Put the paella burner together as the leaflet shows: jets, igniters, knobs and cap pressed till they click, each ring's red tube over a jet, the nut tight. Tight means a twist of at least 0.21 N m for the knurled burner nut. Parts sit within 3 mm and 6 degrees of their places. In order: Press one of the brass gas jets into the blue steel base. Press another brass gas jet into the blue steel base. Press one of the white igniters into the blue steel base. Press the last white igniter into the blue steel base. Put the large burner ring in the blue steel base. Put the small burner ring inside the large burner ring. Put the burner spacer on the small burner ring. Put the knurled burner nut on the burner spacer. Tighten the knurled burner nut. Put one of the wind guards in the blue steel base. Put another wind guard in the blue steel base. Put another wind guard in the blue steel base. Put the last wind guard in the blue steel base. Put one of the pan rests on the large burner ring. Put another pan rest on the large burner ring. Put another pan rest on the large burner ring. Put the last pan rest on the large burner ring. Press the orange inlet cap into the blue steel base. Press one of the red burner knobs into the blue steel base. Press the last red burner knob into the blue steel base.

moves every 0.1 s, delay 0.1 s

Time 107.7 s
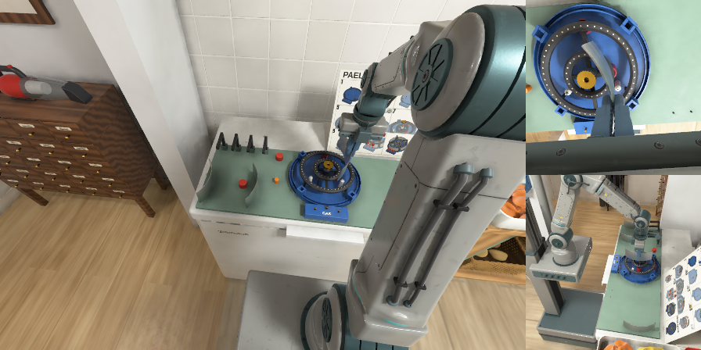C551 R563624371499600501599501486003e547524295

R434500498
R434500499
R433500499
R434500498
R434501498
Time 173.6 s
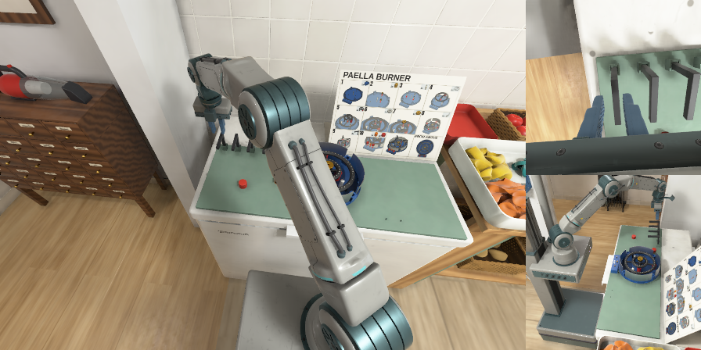C551 R463636409501600509599500486023e505557330

R503512506
R502516503
R501520501
R500516500
R500509499
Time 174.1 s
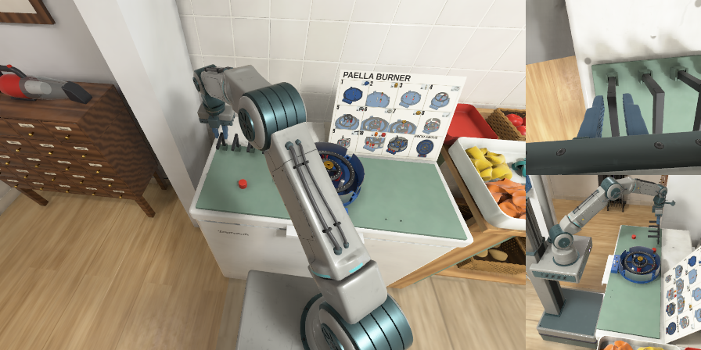C551 R463644411501600509599500486023e504561332

R500504499
hold
hold
R500499500500500500477
hold
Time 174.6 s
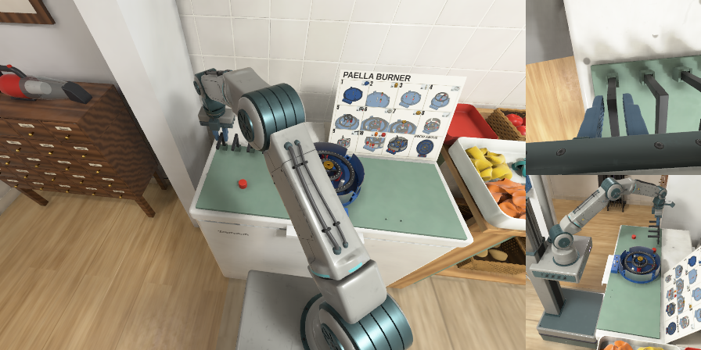C551 R463645411501600509599500486019e504561332

hold
hold
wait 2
R501481500
R501461500
R500446500501498500500
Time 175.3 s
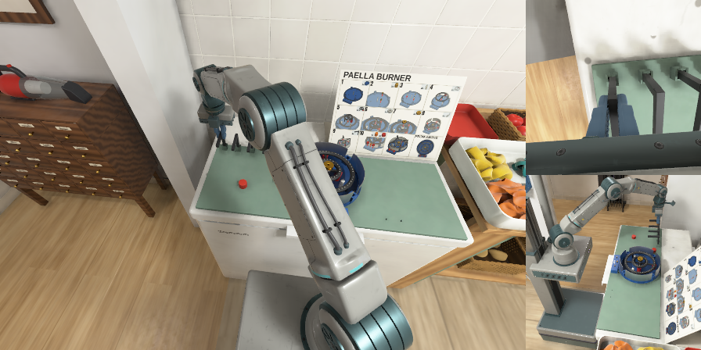C551 R463640411501600509599500486010e505560331

R502443498500493500500
R514453489499481500500
R529468479499469500500
R539483472498464500500
R542493470498463499500
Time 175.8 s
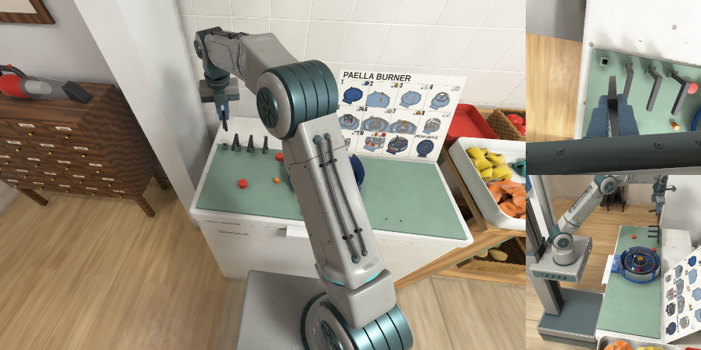C551 R471617405498600508598500520010e512548324

R542499469498462498500
R543499468498462498500
R544500468498462499500
R544501469499462499500
R543502469499462498500
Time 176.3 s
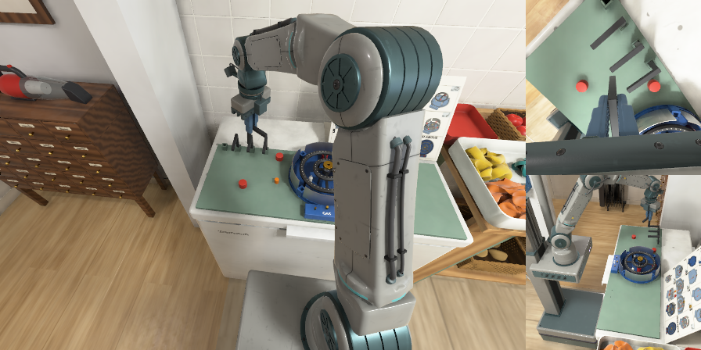C551 R495616388496600503561500579010e531532311

R543502469499462498500
R543502470499462498500
R544503469499463498500
R543504469500463498500
R542506470500462498500
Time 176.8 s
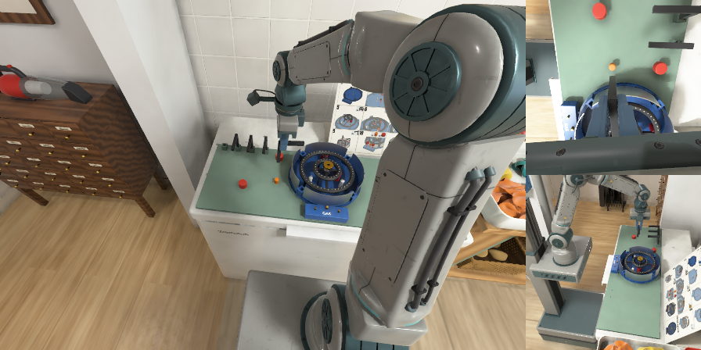C551 R518618371498600500495499600010e542524295

R539514473500462498500
R533523477500464499500
R520529486500476499500
R508528495500488499500
R501517500
